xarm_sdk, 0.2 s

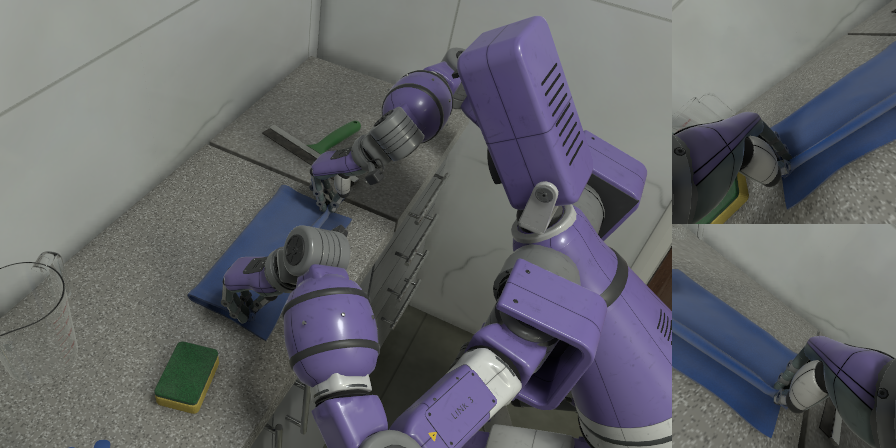R 519 13 34, 0 0 -100, 100 5 0, 0, tips 15 38 124, 22 53 126, 7 51 125, -13 48 121. L 502 292 35, 0 0 -100, -100 -5 0, 0, tips 16 -48 121, 21 -60 126, 4 -56 125, -12 -52 122. Camera 150 828 847, 28 -66 -69, -88 -46 8
right.set_servo_cartesian([518.9, 13.1, 34.4, -180.0, -0.2, 92.8])
right.set_gripper_position(0)
right.move_thumb(15.4, 37.6, 124.4)
right.move_index(21.6, 52.5, 126.2)
right.move_middle(7.0, 50.7, 125.4)
right.move_ring(-12.9, 48.5, 121.5)
left.set_servo_cartesian([502.1, 291.9, 34.9, 180.0, 0.0, -87.3])
left.set_gripper_position(0)
left.move_thumb(15.8, -48.1, 120.6)
left.move_index(21.1, -59.5, 125.9)
left.move_middle(3.8, -56.1, 124.7)
left.move_ring(-12.4, -52.3, 121.7)

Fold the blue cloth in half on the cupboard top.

right.set_servo_cartesian([519.1, 12.9, 34.6, -179.9, -0.1, 92.8])
right.set_gripper_position(140)
right.move_thumb(15.2, 28.8, 123.9)
right.move_index(21.1, 66.4, 125.7)
right.move_middle(4.3, 66.4, 125.3)
right.move_ring(-13.4, 66.0, 122.6)
left.set_servo_cartesian([502.7, 292.5, 34.8, 179.9, 0.0, -87.2])
left.set_gripper_position(153)
left.move_thumb(15.0, -28.6, 124.1)
left.move_index(20.9, -66.6, 125.3)
left.move_middle(4.0, -67.3, 125.1)
left.move_ring(-12.4, -65.3, 121.2)
